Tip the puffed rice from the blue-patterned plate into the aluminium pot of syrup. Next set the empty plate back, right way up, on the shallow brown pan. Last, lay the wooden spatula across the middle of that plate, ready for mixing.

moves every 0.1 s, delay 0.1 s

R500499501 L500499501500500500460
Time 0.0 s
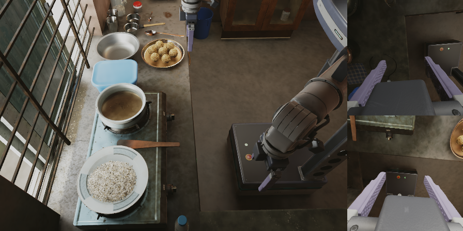C554 R518657452500600500498500600080e542594459 L558657316500600500499500600080e578594332

R502499504 L497499501498501501500
R505499510 L492498501495503502500
R509499518 L484497501490505504500
R513499524 L476495502486507506500
R515499528 L471493503484509507500
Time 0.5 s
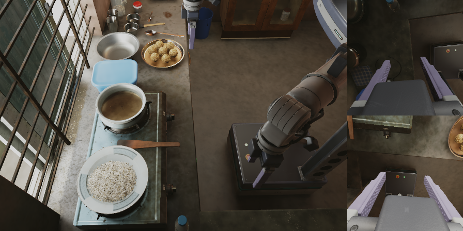C554 R520657458500600500498500600080e545594464 L552657316495599489504512599054e576594338

R516499530 L469491504483510507500
R515499529 L468488505483509507500
R515499529 L467486507483509507500
R514499528 L467484508483509507500
R515499528 L466482509483510507500
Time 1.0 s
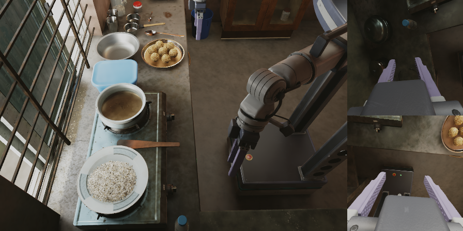C554 R528657472500600500498500600080e553594476 L536651318480591463517540590040e571594354

R515499528 L465479511483510508500
R515499529 L465477514483510508500
R514499529 L465475516483509508500
R514499529 L465474517483509507500
R514499529 L464472519483509507500
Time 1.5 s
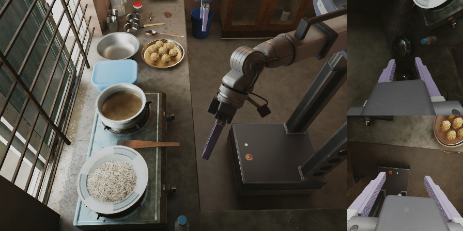C554 R535657486500600500498500600080e560594488 L519641325462573444524567571040e566594369

R514499528 L465471521483510507500
R514499528 L465469524483510508500
R514499528 L465467525483509508500
R514499528 L465466527483509508500
R513499528 L466466529483510507500
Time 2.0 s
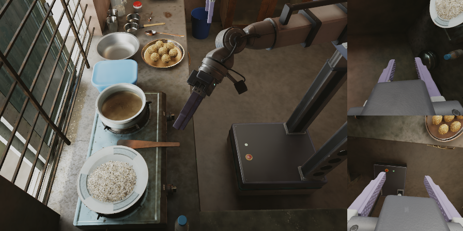C554 R542657500500600500498500600080e567594499 L501626336445550433524586545040e560594384

R513499527 L468467531484509507500
R513499525 L470468531485509507500
R512499520 L475473527488507506500
R510499515 L483479521491505504500
R507499509 L490486514494503503500
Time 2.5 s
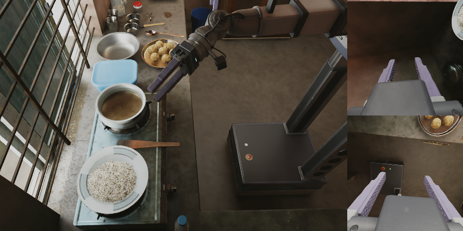C554 R548657512500600500498500600080e572594508 L487612351432528432519596520040e555594396

L496492506
hold
R500499500
hold
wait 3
L501499499
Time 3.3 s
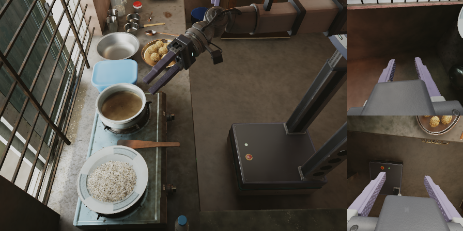C554 R548657513500600500498500600080e573594509 L486611352431526432518597518040e554594397

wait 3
L501499500
R500501500 L501501500
R500505500e500506500 L501504500e501506500
R501509500e500510500 L500509500e501510500
R501513500e501514500 L500513500e500514500
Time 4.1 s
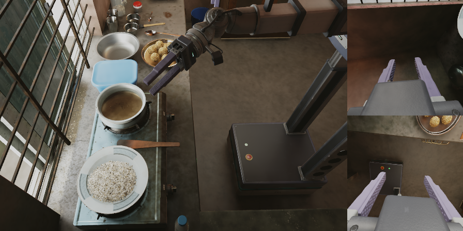C554 R548658513500600500498500600080e573596509 L486612352431526432518597518040e554596397

R501517500e500518500 L500517500e501518500
R500521500e500521500 L501520500e501521500
R500524500e500523500 L501524500e501523500
R500528500e500524500 L501527500e500524499
R500530500e500524500 L500529500e500524499
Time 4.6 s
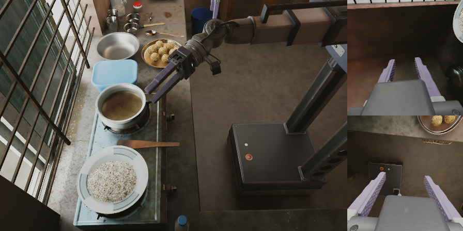C554 R548670513500600500498500600080e573607509 L486624352431527432519596519040e554607397

R500529500e500524500 L500527500e500524500
R501530500e500524500 L500526500e500524500
R501530500e500524500 L501526500e500524500
R501530500e500524500 L501526501e501524500
R500529500e500524500 L501525500e501524500
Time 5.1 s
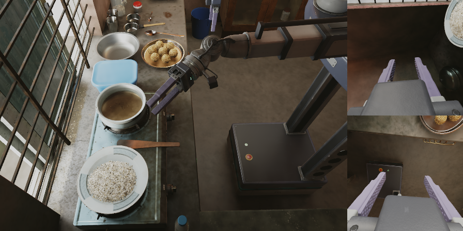C554 R548682512500600500498500600080e573619509 L486637352431528433519596520040e554619397

R500531500e500524500 L500526500e500524500
R500531500e500524500 L500527500e500524499
R500529500e500524500 L500525500e500524500
R501529500e500524500 L501525500e501524500
R501529500e500524500 L501525500e501524500
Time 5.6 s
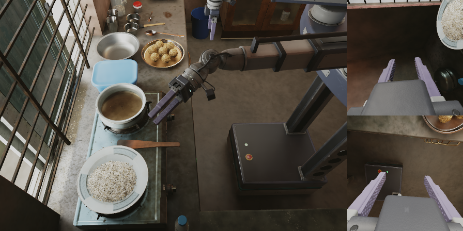C554 R548693513500600500498500600080e573632509 L486648352431527433519596520040e554632397

R501530500e500524500 L501526500e500524500
R500530500e500524500 L500526500e500524500
R500530500e500524500 L500526500e500524500
R500530500e500524500 L500526500e500524500
R500530500e500524500 L500526500e500524500
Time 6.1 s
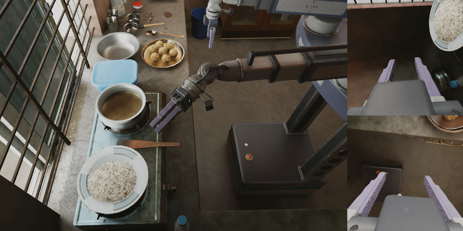C554 R548706513500600500498500600080e573644509 L486661352432528433519596520040e554644397

R500530500e500524500 L501526500e500524500
R500530500e500524500 L501525500e501524500
R501529500e500524500 L501524500e501524500
R501530500e500524500 L500525500e500524500
R501530500e500524500 L500526500e500524500
